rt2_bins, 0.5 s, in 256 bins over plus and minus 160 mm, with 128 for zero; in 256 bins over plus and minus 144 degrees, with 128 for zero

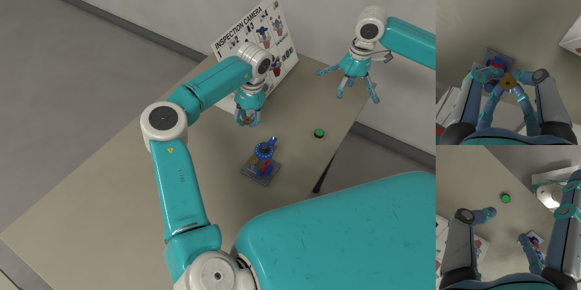R 498 -276 220, 0 0 -100, -55 84 0, 50, tips 0 -32 123, 93 0 111, 0 32 123, -95 0 110. L 504 28 175, -1 0 -100, 96 29 -1, 19, tips 0 16 123, 17 0 123, 0 -16 123, -16 0 122. Camera -109 305 897, 60 -18 -78, -29 -96 0

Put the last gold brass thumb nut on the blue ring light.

0 128 128 128 128 128 128 153 128 128 128 128 128 128 128 128 128 128 128 128 111 86 124 128 128 139 245 128 128 128 128 128 128 128 128 128 128 128 128
